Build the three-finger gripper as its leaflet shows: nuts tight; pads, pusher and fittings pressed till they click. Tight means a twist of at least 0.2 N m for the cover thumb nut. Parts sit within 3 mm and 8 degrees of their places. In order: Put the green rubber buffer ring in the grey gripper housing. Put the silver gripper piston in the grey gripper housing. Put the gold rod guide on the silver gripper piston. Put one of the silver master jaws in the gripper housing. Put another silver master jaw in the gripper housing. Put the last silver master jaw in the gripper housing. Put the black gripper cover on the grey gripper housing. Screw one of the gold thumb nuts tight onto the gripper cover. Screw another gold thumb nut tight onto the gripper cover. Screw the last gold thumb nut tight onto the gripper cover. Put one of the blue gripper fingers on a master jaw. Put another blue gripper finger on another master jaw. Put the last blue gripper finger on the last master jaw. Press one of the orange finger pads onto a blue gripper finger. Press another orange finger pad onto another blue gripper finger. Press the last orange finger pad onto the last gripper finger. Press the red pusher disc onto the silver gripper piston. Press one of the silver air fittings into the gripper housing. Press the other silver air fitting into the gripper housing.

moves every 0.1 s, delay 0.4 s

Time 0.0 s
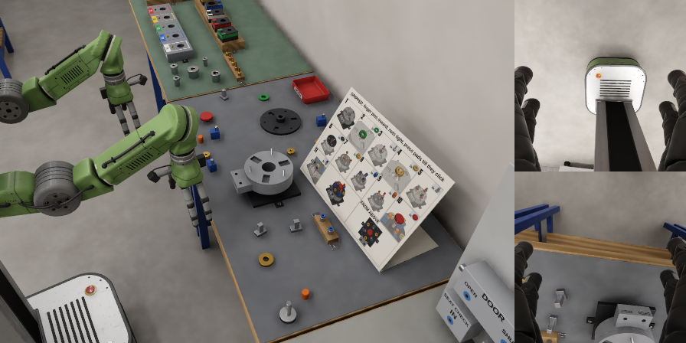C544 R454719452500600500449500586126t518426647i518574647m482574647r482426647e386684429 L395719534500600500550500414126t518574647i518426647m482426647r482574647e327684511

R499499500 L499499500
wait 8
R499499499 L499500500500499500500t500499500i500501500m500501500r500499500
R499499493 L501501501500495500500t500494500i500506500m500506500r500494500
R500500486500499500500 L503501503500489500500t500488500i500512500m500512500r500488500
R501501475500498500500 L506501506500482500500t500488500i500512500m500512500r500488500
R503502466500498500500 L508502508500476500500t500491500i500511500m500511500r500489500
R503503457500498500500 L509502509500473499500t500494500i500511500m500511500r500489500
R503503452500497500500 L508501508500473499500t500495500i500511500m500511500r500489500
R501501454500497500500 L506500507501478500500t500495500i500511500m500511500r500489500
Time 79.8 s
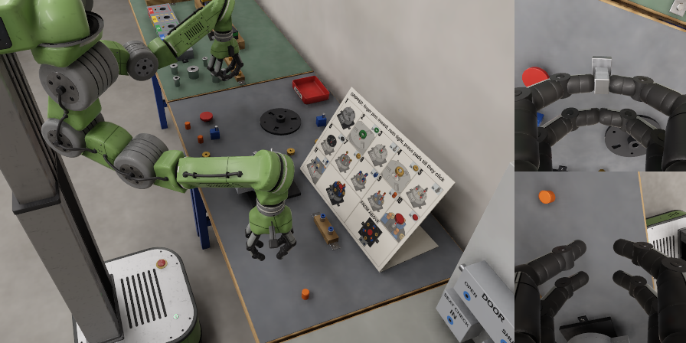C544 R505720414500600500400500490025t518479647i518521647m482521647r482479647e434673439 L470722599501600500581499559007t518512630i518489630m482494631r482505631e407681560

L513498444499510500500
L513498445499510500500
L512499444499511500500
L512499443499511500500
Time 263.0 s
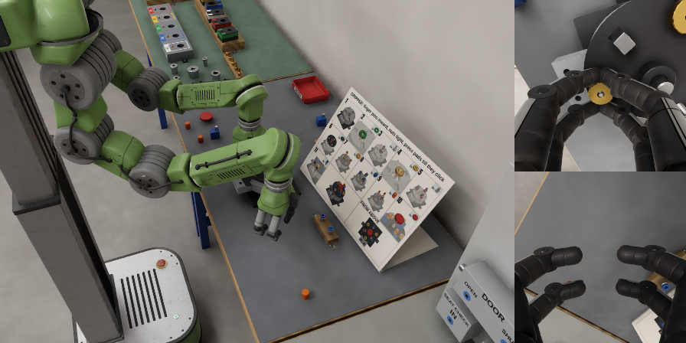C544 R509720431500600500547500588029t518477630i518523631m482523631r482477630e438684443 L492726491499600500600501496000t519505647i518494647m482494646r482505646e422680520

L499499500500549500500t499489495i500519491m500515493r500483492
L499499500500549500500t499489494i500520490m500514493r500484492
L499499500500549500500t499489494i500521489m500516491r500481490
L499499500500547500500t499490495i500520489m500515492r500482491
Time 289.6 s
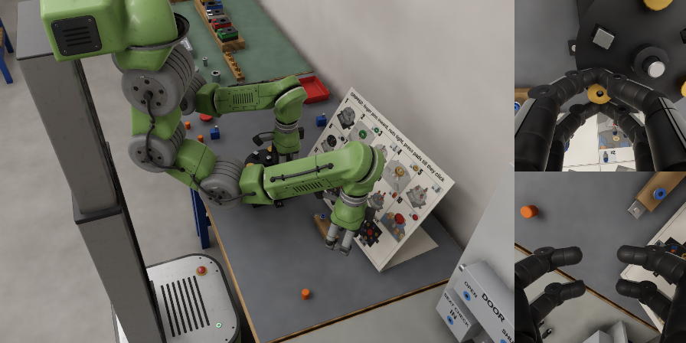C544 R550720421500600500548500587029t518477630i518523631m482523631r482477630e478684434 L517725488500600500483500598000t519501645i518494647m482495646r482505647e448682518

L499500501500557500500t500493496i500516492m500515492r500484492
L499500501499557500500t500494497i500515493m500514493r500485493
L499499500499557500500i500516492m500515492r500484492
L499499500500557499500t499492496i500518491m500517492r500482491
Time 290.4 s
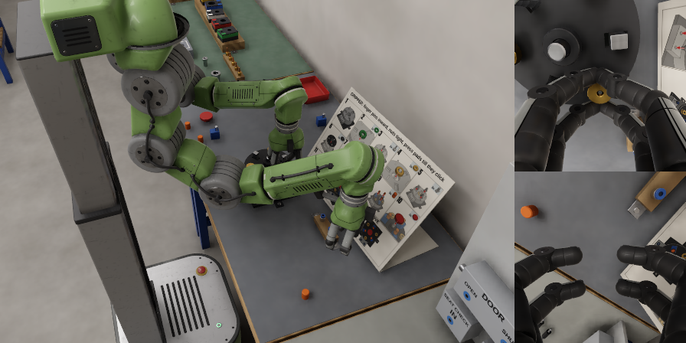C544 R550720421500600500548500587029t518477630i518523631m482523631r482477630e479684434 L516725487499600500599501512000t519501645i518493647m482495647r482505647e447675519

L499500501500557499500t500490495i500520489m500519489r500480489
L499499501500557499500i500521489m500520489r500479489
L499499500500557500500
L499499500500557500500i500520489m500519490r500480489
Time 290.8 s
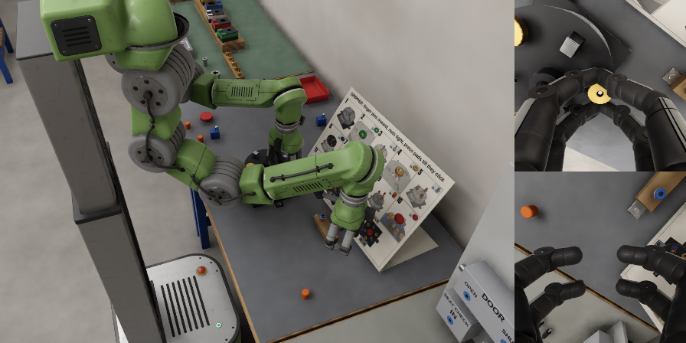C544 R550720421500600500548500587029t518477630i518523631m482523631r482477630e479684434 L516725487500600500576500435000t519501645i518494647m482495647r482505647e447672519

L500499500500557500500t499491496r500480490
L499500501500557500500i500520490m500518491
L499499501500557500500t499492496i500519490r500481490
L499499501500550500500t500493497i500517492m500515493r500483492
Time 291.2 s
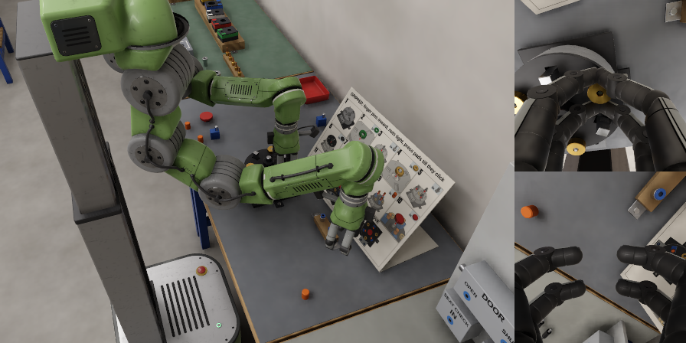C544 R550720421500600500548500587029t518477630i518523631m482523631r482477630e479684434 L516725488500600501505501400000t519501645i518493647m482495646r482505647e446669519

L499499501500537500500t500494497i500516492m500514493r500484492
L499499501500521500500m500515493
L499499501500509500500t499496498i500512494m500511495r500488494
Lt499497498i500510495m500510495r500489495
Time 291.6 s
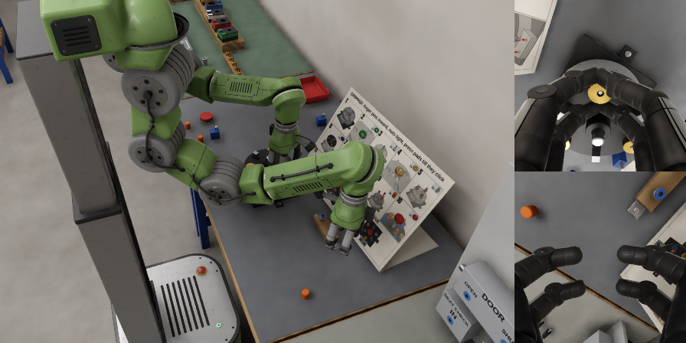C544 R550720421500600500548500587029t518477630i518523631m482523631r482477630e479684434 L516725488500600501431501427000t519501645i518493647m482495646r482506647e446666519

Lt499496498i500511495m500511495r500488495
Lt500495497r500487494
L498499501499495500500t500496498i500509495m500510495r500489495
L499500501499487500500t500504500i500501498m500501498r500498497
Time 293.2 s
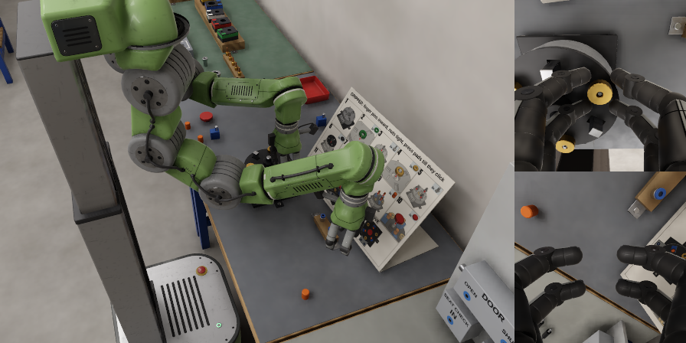C544 R550720421500600500548500587029t518477630i518523631m482523631r482477630e479684434 L516726488500600500540500408018t518517647i518483646m482484647r482517647e446671519

L499499501500445500500
L498500501500445500500
L499500501500445500500
L499500500500445500500
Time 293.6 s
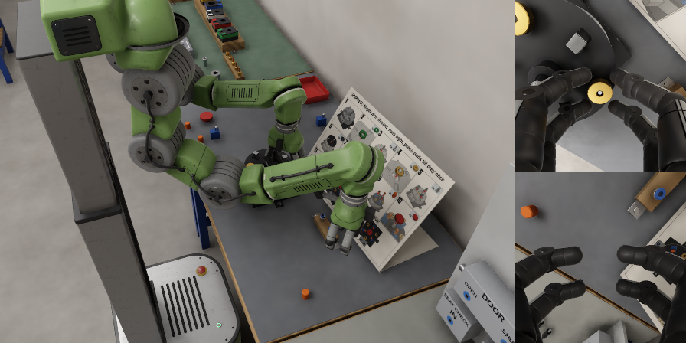C544 R550720421500600500548500587029t518477630i518523631m482523631r482477630e479684434 L516725487500600500593500464017t518517647i518484647m482484647r482517647e447674519

L499499501500445500500
L498499501500445500500
L498499501500445500500
L499500500500445500500
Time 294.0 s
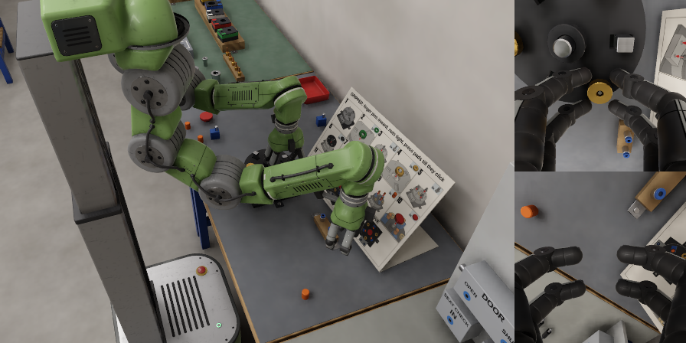C544 R550720421500600500548500587029t518477630i518523631m482523631r482477630e479684434 L517725487500600500591500541017t518517647i518484647m482484647r482517647e447678519

L499499500500445500500
L499499501500445500500
L499499501500445500500
L499499501499445500500
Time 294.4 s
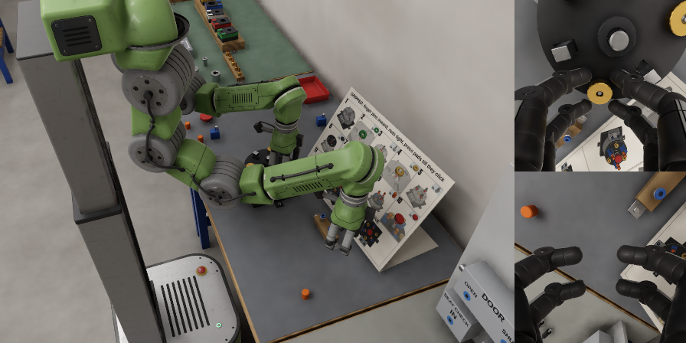C544 R550720421500600500548500587029t518477630i518523631m482523631r482477630e479684434 L517725488500600500535500594017t518517647i518484647m482484647r482517647e448681518

L499499500499452500500
L499500501500465500500
L499500500500479500500
hold
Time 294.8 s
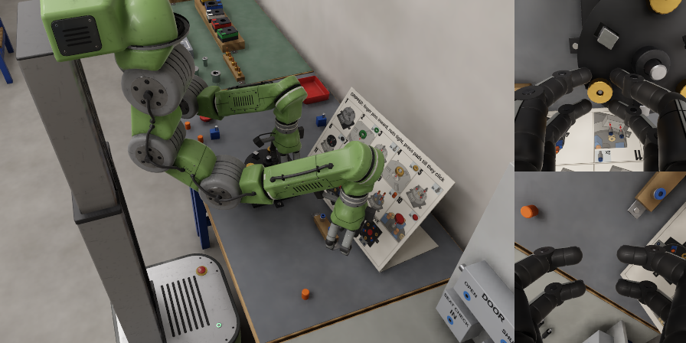C544 R550720421500600500548500587029t518477630i518523631m482523631r482477630e478684434 L517725488500600500457500590017t518517647i518484647m482484647r482517647e449685518

hold
hold
L498499501500492500500t500494500i500505500m500505500r500495500
L498499501500483500500
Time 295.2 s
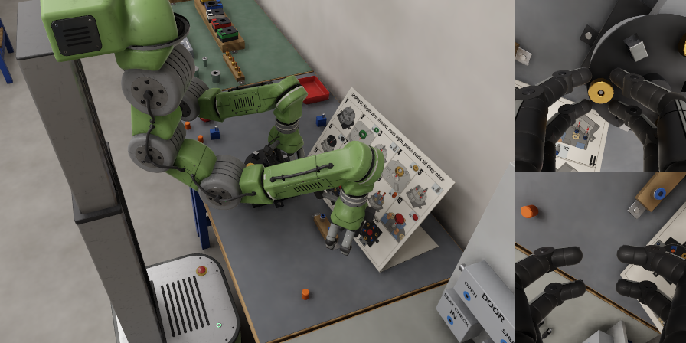C544 R550720421500600500548500587029t518477630i518523631m482523631r482477630e478684434 L517725488500600500422500563017t518517647i518484647m482484647r482517647e450687518

L498499501500471500500t500494500i500505500m500505500r500495500
L498500501500462500500t500494500i500505500m500505500r500495500
L498500500500457500500t500494500i500505500m500505500r500495500
L498500500500458500500t500494500i500505500m500505500r500495500
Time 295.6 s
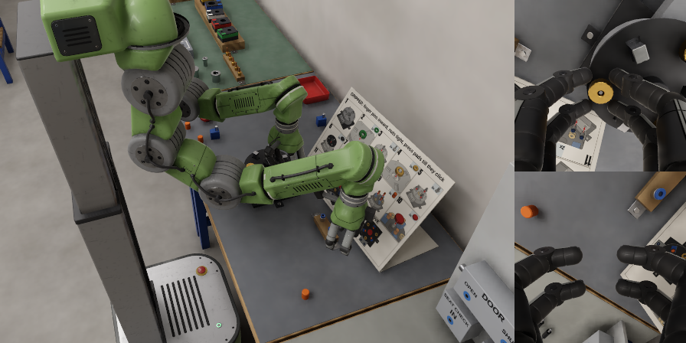C544 R550720421500600500548500587029t518477630i518523631m482523631r482477630e478684434 L517725488500600500418500557013t518514647i518485647m482485647r482515647e450687518

L498499501500464500500i500505500m500503500r500494500
L498499501500472500500t500496498i500505498m500506498r500495498
L499499501500481499500t500490495i500512494m500513494r500489494
L499499501500490499500t500488494i500516492m500517492r500486493
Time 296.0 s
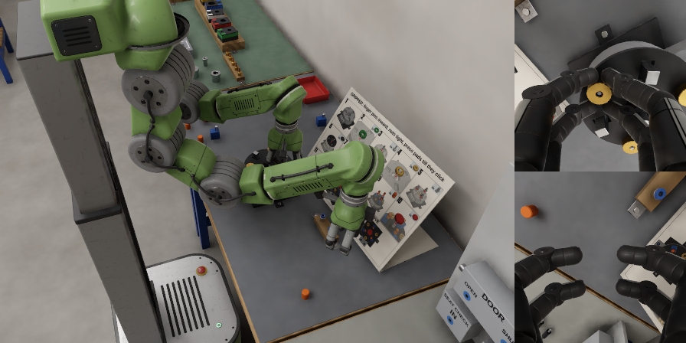C544 R550720421500600500548500587029t518477630i518523631m482523631r482477630e478684434 L516726488500600500400500507000t518507647i518491647m482491647r482509647e450689517

L499499502500506500500
L499499502500522500500
L499499501500539500500m500513493r500488494
L499499501500551500500
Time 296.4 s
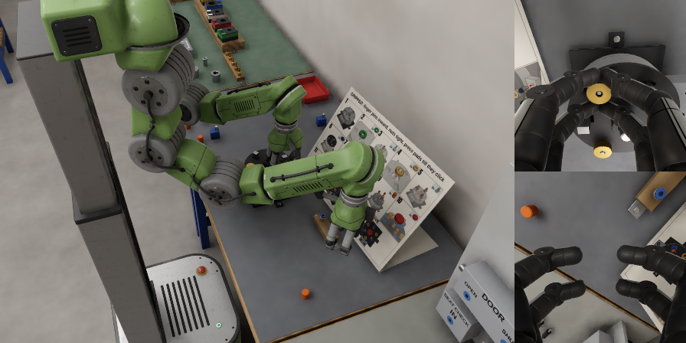C544 R550720421500600500548500587029t518477630i518523631m482523631r482477630e478684434 L516726488500600500404500471000t519505647i518493646m482493647r482505646e450690517

L499499501500556500500t499488494i500518491m500516492r500485492
L499499501500557500500t499486493i500520490m500518491r500483491
L498499500500557500500i500521489m500519490r500482490
L498499501500557500500
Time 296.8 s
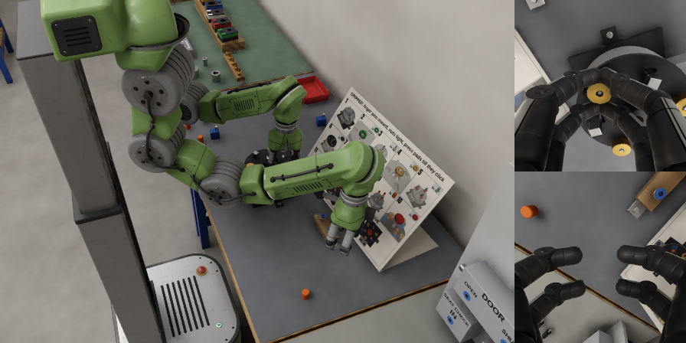C544 R550720421500600500548500587029t518477630i518523631m482523631r482477630e478684434 L516725488500600500400500508000t519504647i518493646m482495646r482505646e450689517

L499499500500557500500t500486493
L499499500500557500500
L498499500500557500500
L498500500500557500500
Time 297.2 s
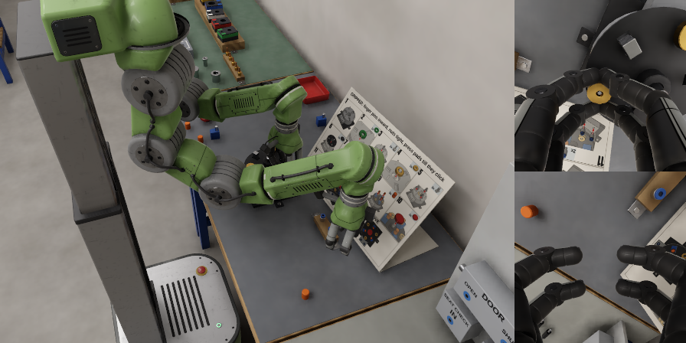C544 R550720421500600500548500587029t518477630i518523631m482523631r482477630e478684434 L516725488500600500438500578000t519504646i518493646m482495646r482505646e449687518

L498500500500557500500
L498499500500557500500
L498499500500557500500
L498499500500557500500
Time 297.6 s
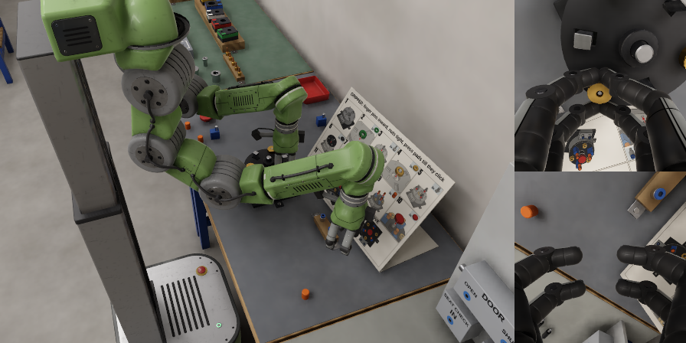C544 R550720421500600500548500587029t518477630i518523631m482523631r482477630e478684434 L517725488500600500515500599000t519504646i518493646m482495646r482505646e449684518

L498499501500557500500
L498499501500557500500
L497499501500557500500
L498499501500557500500
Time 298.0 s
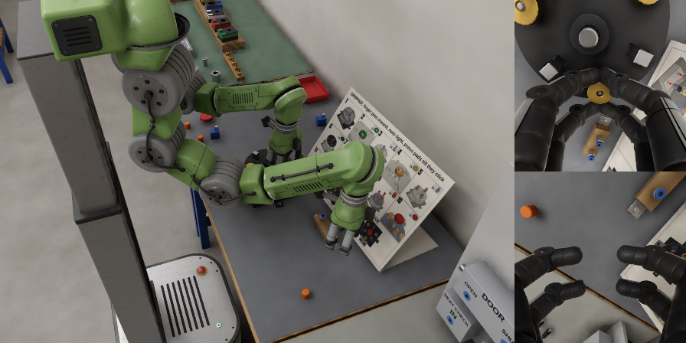C544 R550720421500600500548500587029t518477630i518523631m482523631r482477630e478684434 L517726487500600500582500557000t519504647i518493646m482495646r482505646e448681518

L498500501500557500500
L498499501500557500500
L498499501500557500500
L498500501500557500500r500481490
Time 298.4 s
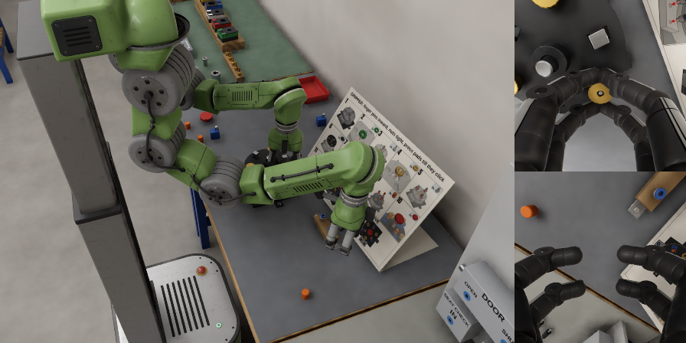C544 R550720421500600500548500587029t518477630i518523631m482523631r482477630e478684434 L516726487500600500598500479000t519504647i518493646m482495646r482506646e447678518

L498500501499557500500
L497500501499557500500
L497500501500557500500
L498500500500557500500
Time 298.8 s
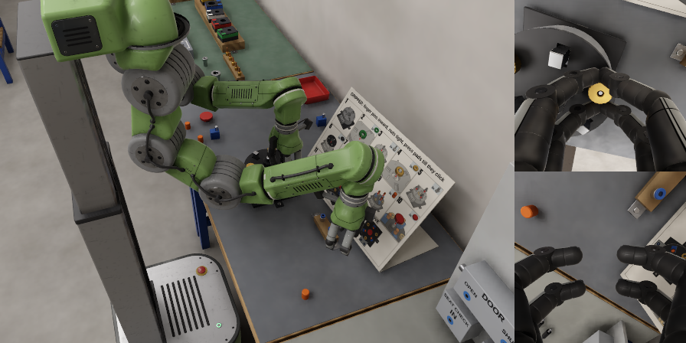C544 R550720421500600500548500587029t518477630i518523631m482523631r482477630e478684434 L516726488500600501560501420000t519504647i518493646m482495646r482506646e446674519

L498500500500557500500
L498500501500555500500
L498500501500546500500
L498500500500534500500
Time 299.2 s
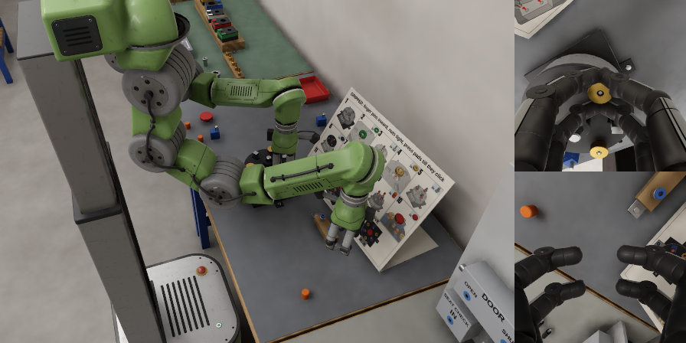C544 R550720421500600500548500587029t518477630i518523631m482523631r482477630e478684434 L516726488500600500472500404000t519504646i518493646m482495646r482505646e446671519

L498499500500518500500
Le499488501
Re501501500 L498499500499501500500e500489500
hold
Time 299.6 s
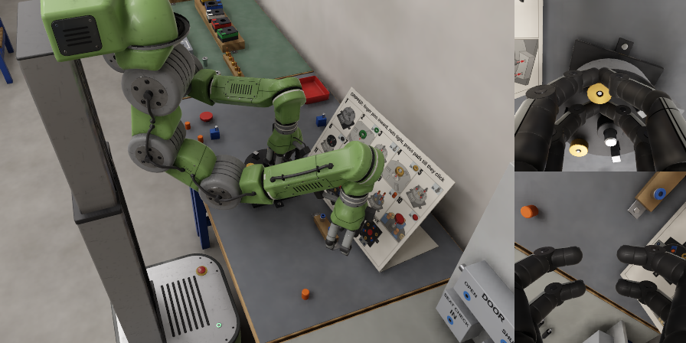C544 R550720421500600500548500587029t518477630i518523631m482523631r482477630e478684434 L516726488500600500416500446000t519504646i518493647m482495646r482505646e446668519

Lt499488493i500519490m500517491r500483491
L498500500500498500500m500518491r500482491
L498499500500491500500t499493496i500513493m500511494r500489494
L498499501500481500500t500504499i500500498m500499499r500501499
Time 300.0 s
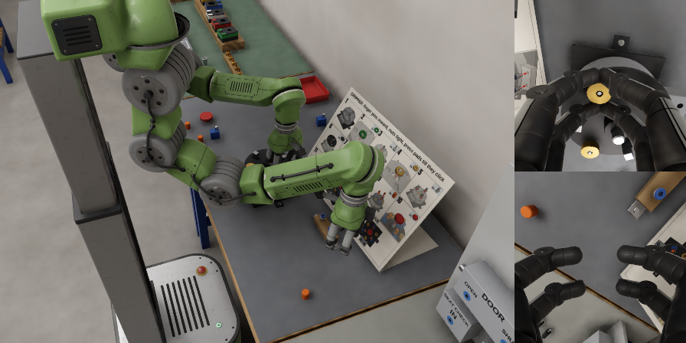C544 R550720421500600500548500588029t518477630i518523631m482523631r482477630e479684434 L516726488500600500411500455000t519503646i518493647m482495646r482505646e445665519

L498499501500465500500t500512500i500491500m500490500r500510500
L498499501500452500500m500490500r500511501
L498499501500445499500t500509501i500490501m500491501
L498499502500444500500i500493501
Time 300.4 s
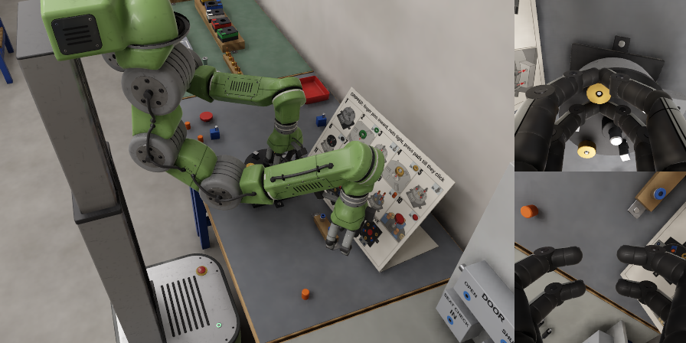C544 R550720421500600500548500587029t518477630i518523631m482523631r482477630e479684434 L516726488500600500415500448000t519504646i518493646m482494646r482505646e445665519

L499499501500444500500i500498500
L500499500500445500500
L500500500500445500500i500501500
L500500501500445500500
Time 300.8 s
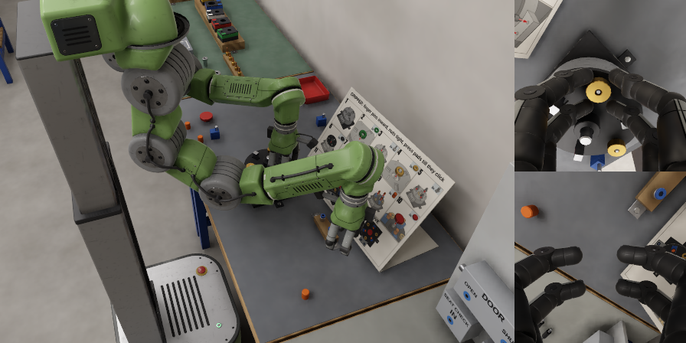C544 R550720421500600500548500587029t518477630i518523631m482523631r482477630e479684434 L515726488500600500466500406016t519516646i518484646m482484646r482515646e445668519

L499499500500445500500
L499499500501445500500
L498499501500445500500
L499500501500445500500
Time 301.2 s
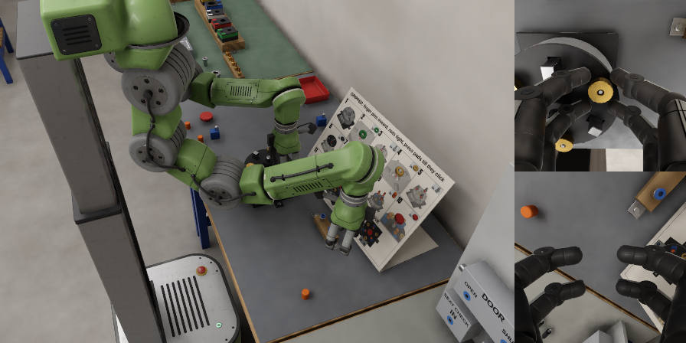C544 R550720421500600500548500587029t518477630i518523631m482523631r482477630e479684434 L516726488500600500543500410018t519517647i518483646m482483647r482516646e446671519

L499499500500445500500
L499499500500445500500
L498499500500445500500
L499500501500445500500
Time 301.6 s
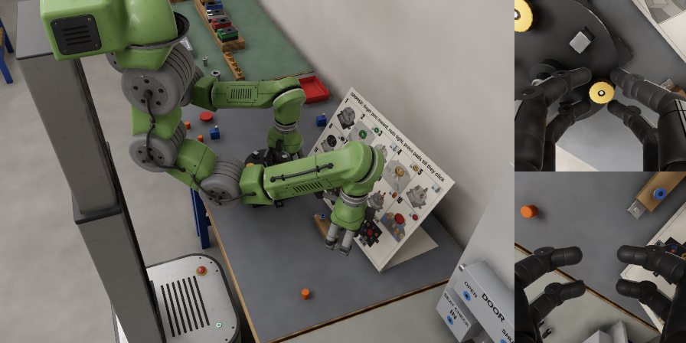C544 R550720421500600500548500587029t518477630i518523631m482523631r482477630e479684434 L516726488500600500594500467018t519517647i518483647m482483647r482516646e446675519

L499500500500445500500
L499499501500445500500
L498499501500445500500
L499499501500445500500
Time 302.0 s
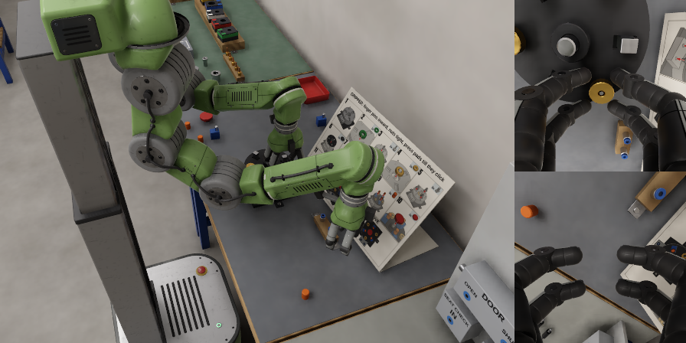C544 R550720421500600500548500587029t518477630i518523631m482523631r482477630e479684434 L516726487500600500590500544018t519517647i518483647m482483647r482516646e447678518

L499499501500445500500
L499499501500445500500
L499499501500445500500
L499499501500447500500
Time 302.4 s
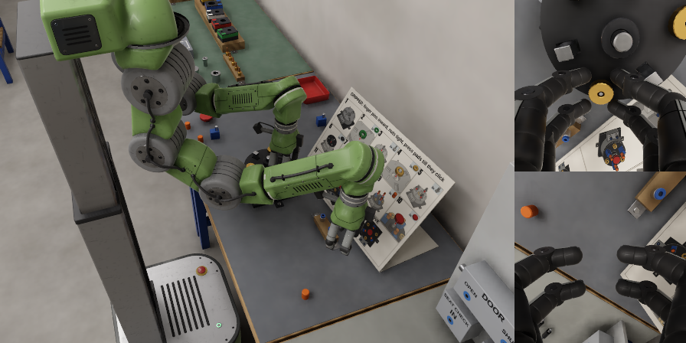C544 R550720421500600500548500587029t518477630i518523631m482523631r482477630e479684434 L516726488500600500532500595018t519517647i518483647m482483647r482516646e448682518

L499499501500459500500
L498500501500472500500
L498500501500486500500
hold
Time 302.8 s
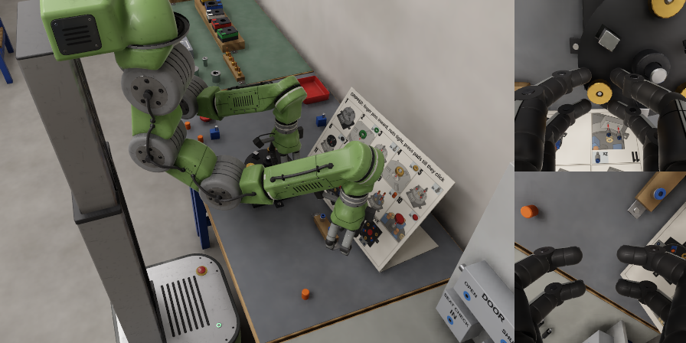C544 R550720421500600500548500587029t518477630i518523631m482523631r482477630e479684434 L516725488500600500455500589018t519517647i518483647m482483647r482516646e449685518

hold
L499499500499492499500t500497500i500503500m500503500r500498500
L500499500500483499500t500495500i500505500m500506500r500495500
L500499500500471500500t500495500
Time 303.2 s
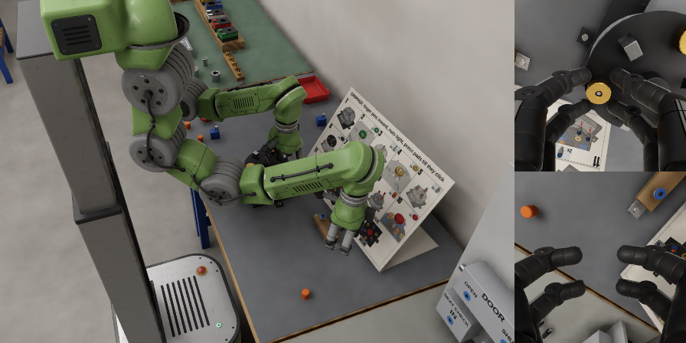C544 R550720421500600500548500587029t518477630i518523631m482523631r482477630e479684434 L516726488500600500427500568018t519517647i518483647m482483647r482516646e449687518

L500499500500462500500t500495500i500505500m500506500r500495500
L499500500500457500500t500495500i500505500m500506500r500495500
L499500500500458500500t500495500i500505500m500506500r500495500
L499499500499464500500t500495500i500505500m500506500r500495500
